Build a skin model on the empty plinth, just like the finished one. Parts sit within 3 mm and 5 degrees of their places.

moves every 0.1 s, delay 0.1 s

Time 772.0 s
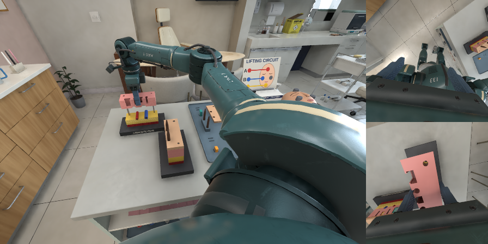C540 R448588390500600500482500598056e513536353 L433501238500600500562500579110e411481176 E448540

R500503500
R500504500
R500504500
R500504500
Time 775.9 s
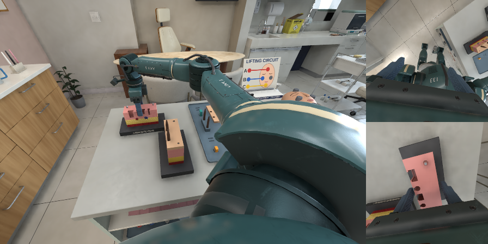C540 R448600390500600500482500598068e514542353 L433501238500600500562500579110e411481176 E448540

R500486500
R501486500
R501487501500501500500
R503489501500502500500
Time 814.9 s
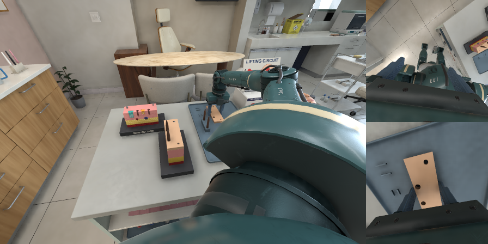C540 R543624413500600500599501516056e566547345 L433501238500600500562500579110e410481176 E448540

hold
R500498500
R500497500
R500494500
R500491500
R500487500
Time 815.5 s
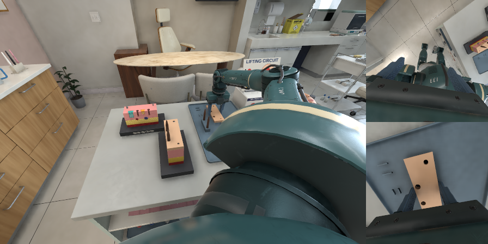C540 R543622413499600500599501516056e566546345 L433501238500600500562500579110e410481176 E448540

R500484500
R500482500
R500482500
R500480500
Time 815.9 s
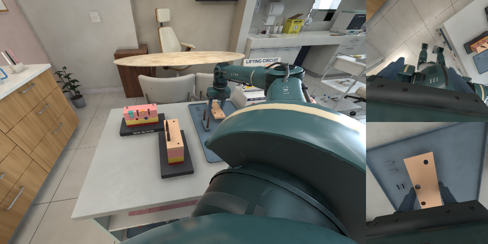C540 R543615413499600500599501516056e568545344 L433501238500600500562500579110e410481176 E448540

R500479500
R499478499
R499478499
R498478499
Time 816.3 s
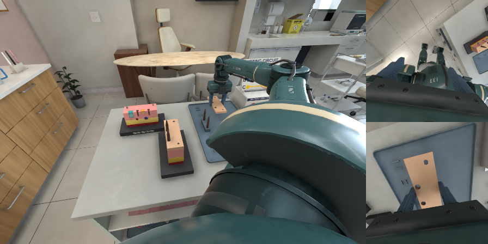C540 R543606413499600500599501516056e569543343 L433501238500600500562500579110e410481176 E448540

R496479499
R493480499
R491481498
R488482497500498500500
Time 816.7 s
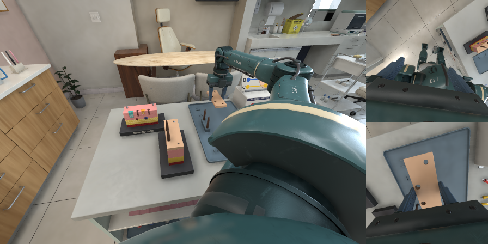C540 R540597412499600500599501516056e569542343 L433501238500600500562500579110e410481176 E448540

R485484497500497500500
R481486496500496500500
R478489495500494500500
R477492494500492500500
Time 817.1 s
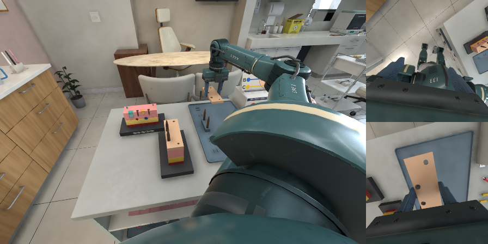C540 R533591411500600500598500522056e568542344 L433501238500600500562500579110e410481176 E448540

R476495494500490500500
R473497494500488500500
R471499493500486500500e490497505
R469500492500485500500 Le501501500
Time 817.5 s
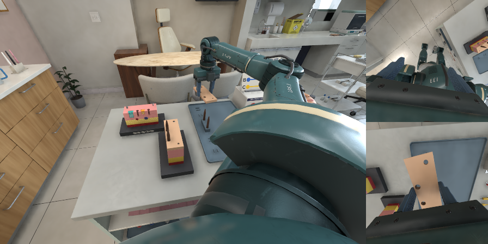C540 R522590408500600500592500538056e564542346 L433502238500600500562500579110e410482175 E448540

R468500491500484500500e487498506
R467500492500483500500 Le501503501
R467499492500482500500e484496507
R467501492500481500500 Le501504501
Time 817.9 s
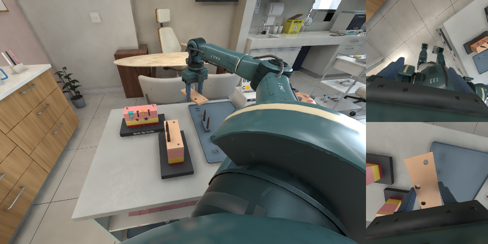C540 R508591405500600500580500559056e558543349 L433502238500600500562500579110e410482175 E448540

R465499493500481501500e481495507
R466501492499481500500 Le502504501
R464498492500480500500e478494507
R465501492500480500500 Le502504501
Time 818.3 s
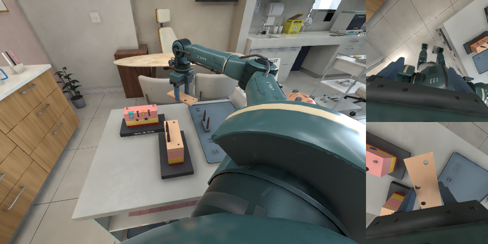C540 R494591401501600499560500580056e549543352 L433502238500600500562500579110e410481175 E448540

R464497492500480501500e477494505
R466501491500480500500 Le501504501
R466498492501480500500e477495504
R468501491500481500500 Le501504501
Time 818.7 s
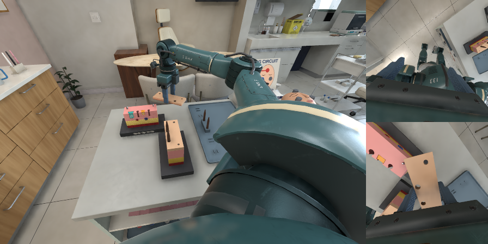C540 R479591398500600500534500594056e539542354 L433502238500600500562500579110e410481175 E448540

R468498492500482500500e476495502
R470501492500483500500 Le501503501
R470499492500483501500
R473501492500485500500e478498500
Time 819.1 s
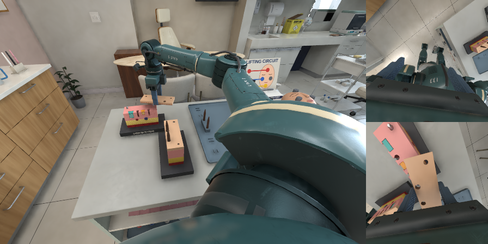C540 R466590395500600499509501600056e529541354 L433501238500600500562500579110e411481176 E448540

R474498493500486500500 Le500499500
R477499494500488500500
R479501494500489500500
R481500495501491500500
